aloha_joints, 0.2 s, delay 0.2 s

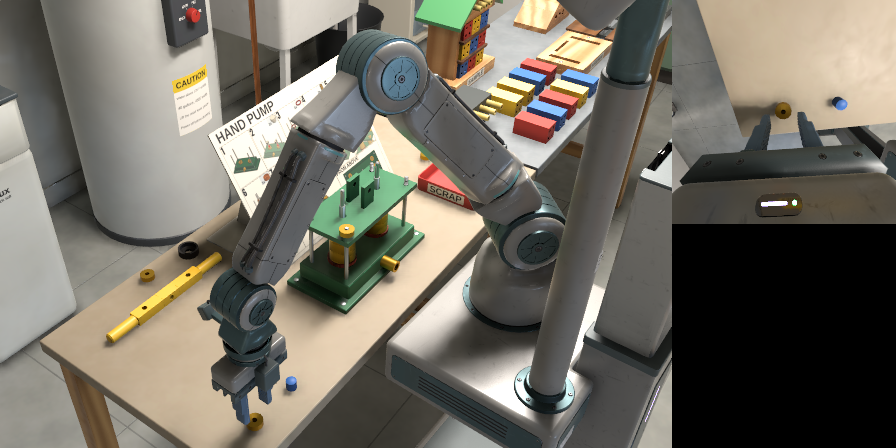R joints -47 35 23 111 -22 38 83, 261 432 49, 0 0 -100, 1 -100 0, 38. Torso joints 504. Base. Camera -292 920 965, 49 -62 -61, -78 -63 0
[-0.813, 0.613, 0.409, 1.935, -0.379, 0.665, 1.446, 0.35, 0.504, 0.000, 0.000, 0.000]

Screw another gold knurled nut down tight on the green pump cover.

[-0.798, 0.680, 0.432, 1.933, -0.468, 0.625, 1.272, 0.35, 0.504, 0.000, 0.000, 0.000]
